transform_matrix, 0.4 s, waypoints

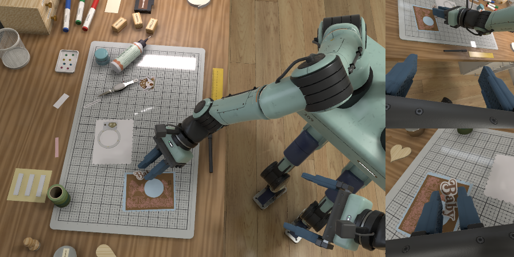R 491 -282 812, 79 -15 -59, -19 -98 0, 26. L 338 39 1011, 17 -81 -56, -84 -41 35, 94. Camera 661 51 1771, -31 -32 -89, -75 66 3
right matrix: 0.584 -0.186 0.790 0.491 -0.111 -0.983 -0.149 -0.282 0.804 -0.001 -0.595 0.812; gripper: 0.026
left matrix: 0.513 -0.841 0.171 0.338 -0.409 -0.415 -0.813 0.039 0.754 0.347 -0.557 1.011; gripper: 0.094

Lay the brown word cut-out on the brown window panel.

right matrix: 0.560 -0.298 0.773 0.536 -0.177 -0.955 -0.240 -0.239 0.809 -0.003 -0.587 0.801; gripper: 0.025
left matrix: 0.513 -0.841 0.170 0.338 -0.409 -0.414 -0.813 0.039 0.754 0.347 -0.557 1.011
